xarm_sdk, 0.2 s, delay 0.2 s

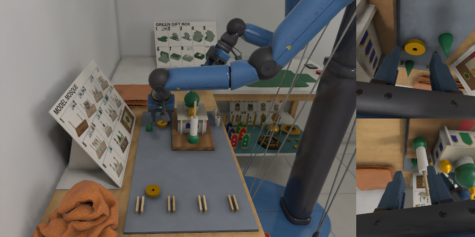R 392 -122 183, 51 16 -84, -30 96 0, 38. L 574 34 69, -1 -47 -88, 100 -1 0, 49. Base. Camera 556 904 574, -4 -86 -51, -100 4 2
right.set_servo_cartesian([391.8, -122.4, 182.7, 179.9, 32.6, -162.9])
right.set_gripper_position(345)
left.set_servo_cartesian([574.2, 33.6, 68.6, -179.8, 28.1, 89.7])
left.set_gripper_position(444)
base.move(0.0, 0.0, 0.0)

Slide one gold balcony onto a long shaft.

right.set_servo_cartesian([353.2, -200.0, 154.2, 180.0, 23.6, -160.6])
left.set_servo_cartesian([574.5, 1.2, 54.7, -179.9, 28.0, 90.1])
base.move(-0.1, 0.0, 0.0)
